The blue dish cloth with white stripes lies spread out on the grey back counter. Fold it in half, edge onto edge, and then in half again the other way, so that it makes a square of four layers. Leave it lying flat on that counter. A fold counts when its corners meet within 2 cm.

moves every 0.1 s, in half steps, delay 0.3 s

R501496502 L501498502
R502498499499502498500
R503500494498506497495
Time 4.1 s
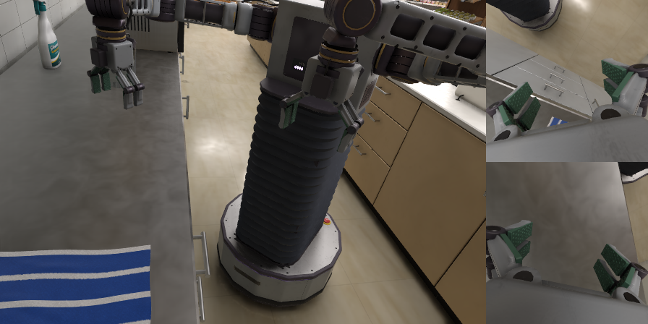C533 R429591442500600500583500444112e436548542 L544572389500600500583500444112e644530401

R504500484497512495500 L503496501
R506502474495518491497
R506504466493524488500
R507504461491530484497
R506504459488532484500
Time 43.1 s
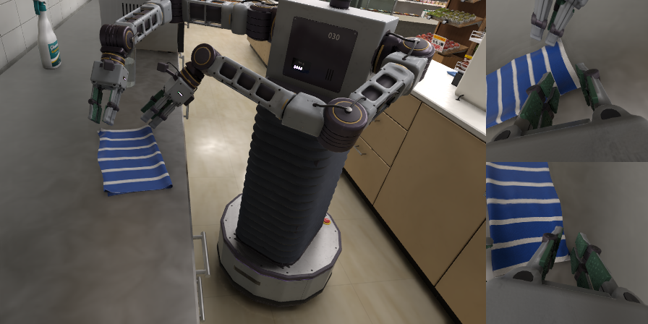C533 R415610451496577436400500506026e440555586 L444610464434574483476500597042e572583426

R497518501 L494518498
R499514502 L501516498
R502508501500500500497 L503510499500500500494
R503506502500500500496
R503506502501500498490 L502504497500500500484
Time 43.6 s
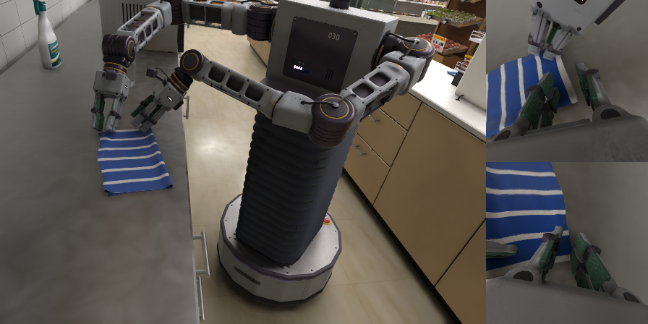C533 R415617451496576436400500506026e440556585 L437616465434573482474500596042e566584432

R506506502 L503504492
R509506501501500498493 L505504489503500499486
R512506501 L506504487
R512504501500500500495 L506504487500500500491
R512504501 L506504487500500500493
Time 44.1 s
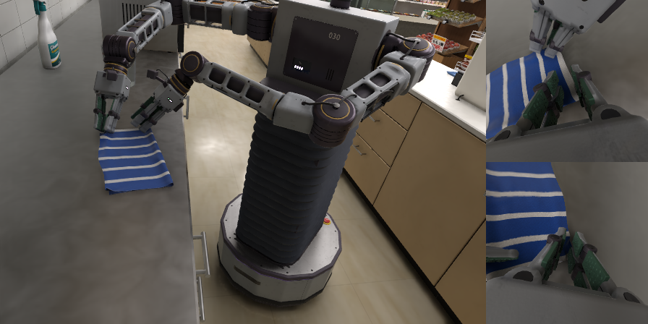C533 R415617451496576436400500506013e440556585 L438616464434573481474501596023e567584432

R512504501 L508504488
L507504490
R507504500 L504502491
R507502500 L503502492
R506498499 L504498493
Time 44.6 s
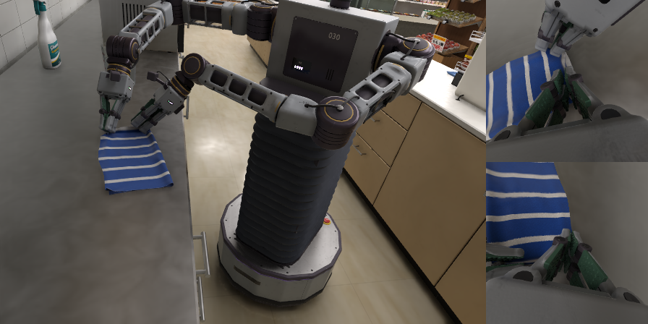C533 R418617451496576435400500506002e440556586 L438616461434573482474500597006e568584430

R506482492 L508482488
R508462484 L510460482
R510442478 L512440479
R512434475 L515434478
R512444479e491488477 L512444479
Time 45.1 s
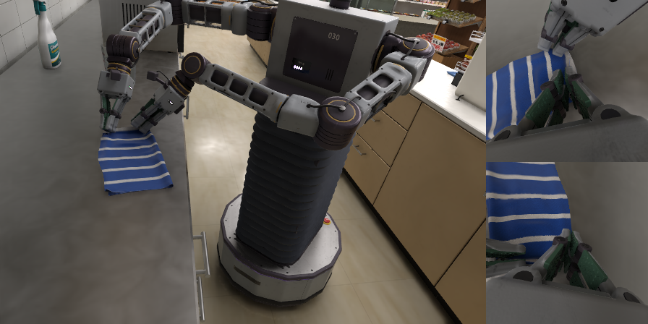C533 R418614449496576436400500506002e439556585 L439613457434573482474500596006e570582428

R507458486e493488481 L507460486
R503478492 L504478493
R503492499
hold
hold
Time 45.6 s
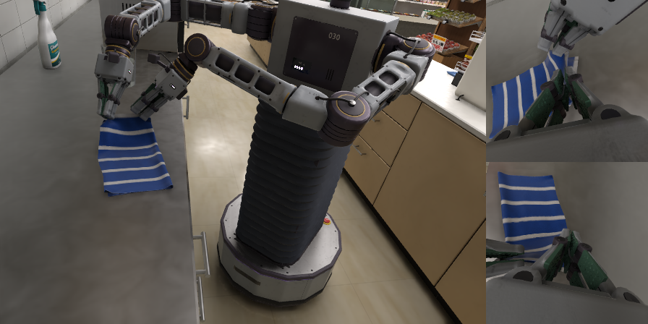C533 R420602445496576436400500506002e438554582 L441601453434573482474500597006e571578425

hold
R501508506 L501508506
R498520513 L498522513
R497534522 L494534523
R495542528 L491540528
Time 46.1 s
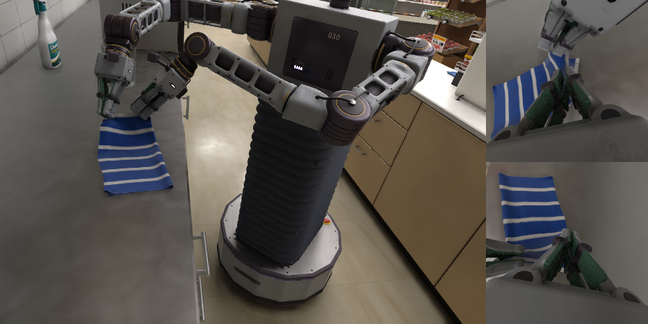C533 R420602445496576436400500506002e438553581 L441601453434573482474500596006e571577425

R495542525 L493540524
R498536518 L496532517
R500526510 L500522510
R501520506502500501504 L503514507
R501512503 L502508504
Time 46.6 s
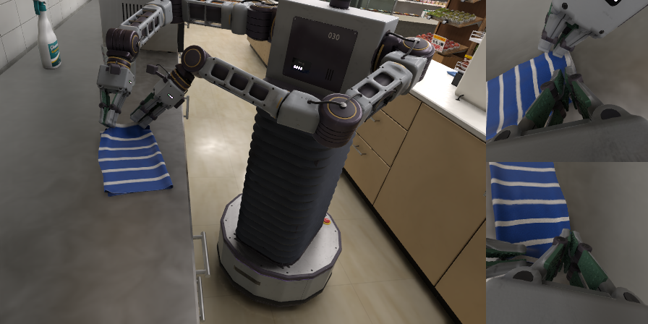C533 R418614451496576435400500506002e440555586 L439613459434573482474500596006e569582429

R501506503500500500508 L502504501
R498502503
R495504504501502498510
R493504503
R492504502502500501509
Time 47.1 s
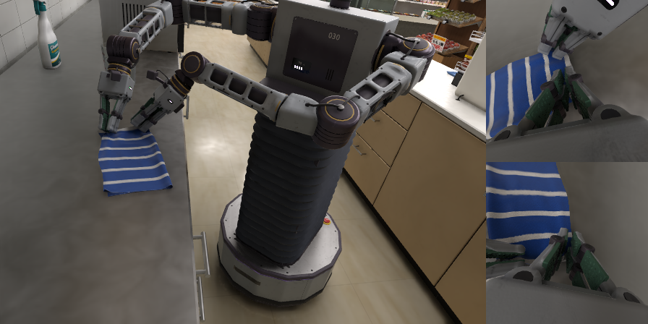C533 R418617452496576436400500506010e440556586 L439615460434573482474500596006e569583430

R492504502 L502496501
R494504501
R496502502
R499498502
R499486502
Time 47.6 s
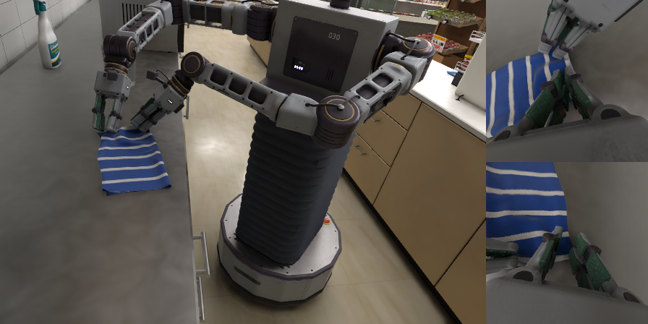C533 R415617452496577436400500506026e440556586 L438615460434573482474500596006e569583430

R497470501500500500512
R492454497
R483448496500500500511
R483454493
R486466495
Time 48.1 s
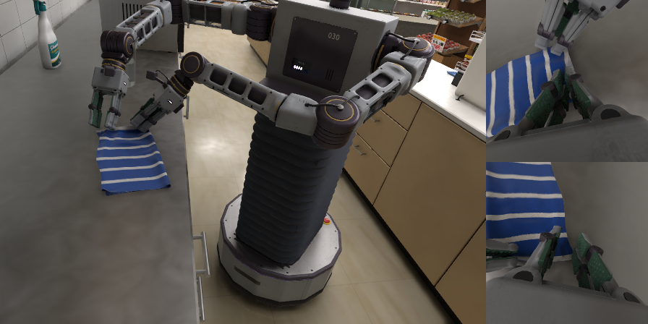C533 R414613452496577436400500506038e440556586 L438616460434573482474500596006e568583430

R494480498
hold
hold
R504510501
R506526502
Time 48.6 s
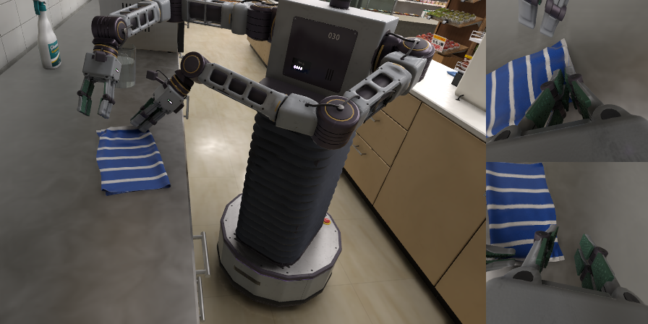C533 R410605451496577436400501506042e439554585 L438615460434573482474500596006e569583430

R507538500
R507540500
R504534501
R503526502
R504516501
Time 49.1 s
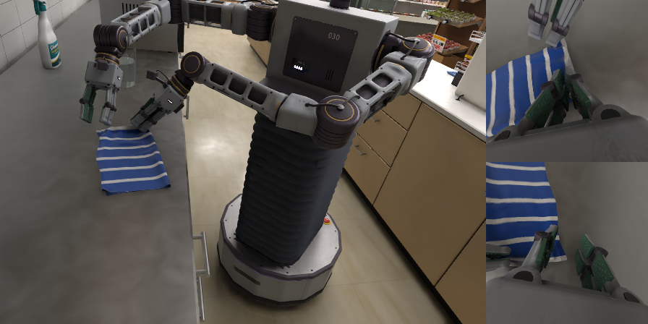C533 R411613451496577436400500506042e439556584 L438615460434573482474500596006e569583430

R504510501500500500496
R504506501
R506506502502500501485
R509506501
R512506501502500501485
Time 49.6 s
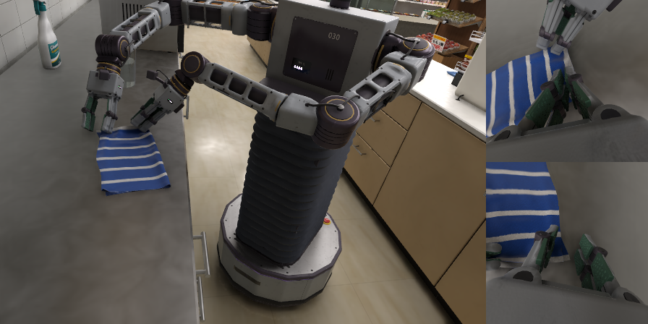C533 R411617451497576436400501506039e439557584 L439615460434573482474500596006e569583430

R514506500
R514506500501500503491
R516506501500500500492
R515506503500500500495
R513504502502500501500
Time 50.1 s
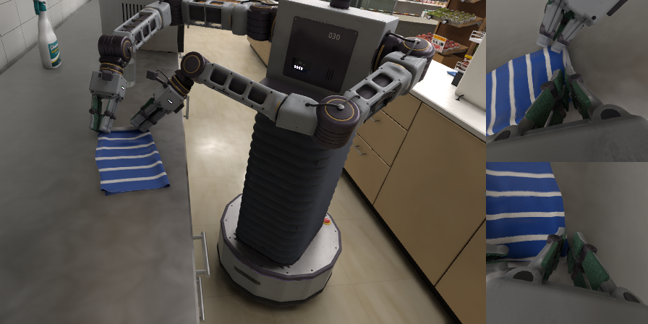C533 R413617450496576436400500506009e439557584 L438615460434573482474500596006e568583430

R513504502
hold
R506500499 L504494498
R507484493e495494487 L506478492
R508464484e494488484 L510462485
